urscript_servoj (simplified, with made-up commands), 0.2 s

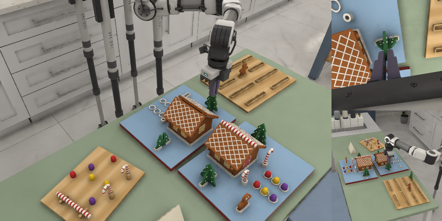R joints -35 99 83 93 80 96 119, 761 -118 116, 0 1 -100, -2 100 1, 5. Torso joints 555. Base. Camera 1254 -779 781, -55 48 -68, 66 75 0
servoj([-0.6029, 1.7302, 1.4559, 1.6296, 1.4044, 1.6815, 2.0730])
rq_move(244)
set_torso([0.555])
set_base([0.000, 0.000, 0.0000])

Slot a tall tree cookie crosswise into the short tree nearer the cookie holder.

servoj([-0.6060, 1.7235, 1.4623, 1.6391, 1.4108, 1.6737, 2.0680])
rq_move(255)
set_base([0.000, 0.000, -0.0003])
